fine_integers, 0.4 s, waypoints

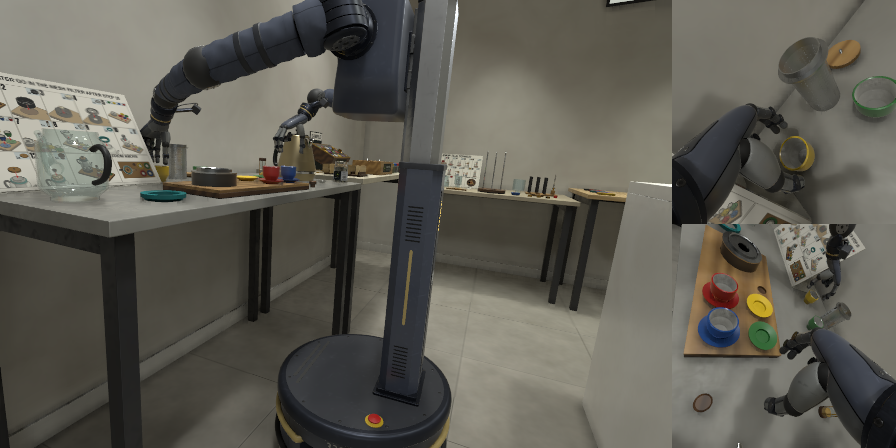R 400 -230 933, 0 0 -100, 64 76 0, 68, tips 15 5 124, 24 88 126, 6 88 125, -10 40 66, -22 39 59. L 731 61 870, 0 -1 -100, -91 42 0, 74, tips 15 -2 124, 24 -91 125, 6 -91 125, -10 -40 66, -21 -39 60. Base. Camera -228 1029 931, 32 -93 -19, -94 -34 7
39971,-23003,93270,10772,29509,-56,6813,1487,483,12448,2414,8795,12557,646,8796,12548,-1014,4009,6610,-2167,3897,5944,73130,6080,87026,16930,-26402,68,7375,1485,-250,12444,2368,-9106,12487,640,-9143,12518,-977,-4021,6609,-2095,-3907,5959,0,0,0

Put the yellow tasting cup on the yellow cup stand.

39970,-22993,93277,10772,29514,-56,6771,1497,452,12449,2411,8814,12556,642,8802,12550,-1025,4113,6457,-2121,3947,5909,73117,6079,84645,16939,-26401,75,6196,1489,-883,12460,2328,-8607,12573,636,-8678,12519,-981,-4027,6638,-2144,-3909,5900,-1,0,0
